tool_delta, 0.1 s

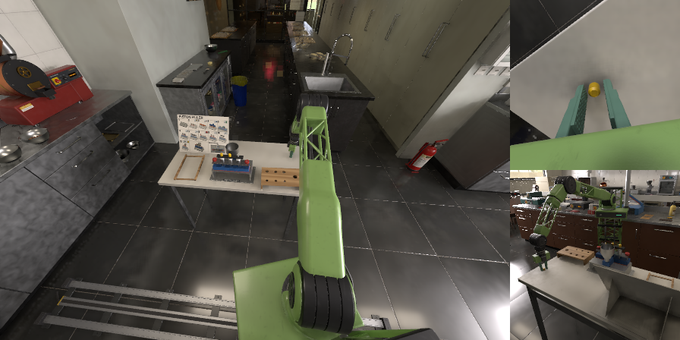R 299 936 1060, 0 100 0, -35 0 -94, 29. Base. Camera 938, 0 72 69, 100 0 0

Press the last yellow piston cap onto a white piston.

R500500502500500500500 B500500500
